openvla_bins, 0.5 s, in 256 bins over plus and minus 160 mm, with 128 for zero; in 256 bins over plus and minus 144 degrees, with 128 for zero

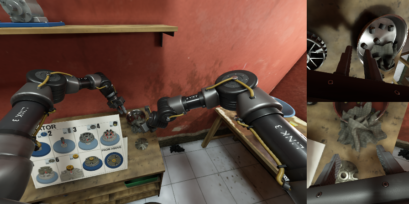R -55 157 649, -38 36 85, 75 -41 51, 70. L -225 74 765, 36 75 56, 93 -22 -30, 23. Base. Camera 621, 0 -78 -63

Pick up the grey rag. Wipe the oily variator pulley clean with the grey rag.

109 142 168 128 128 128 162 135 147 143 128 128 128 53 128 128 128
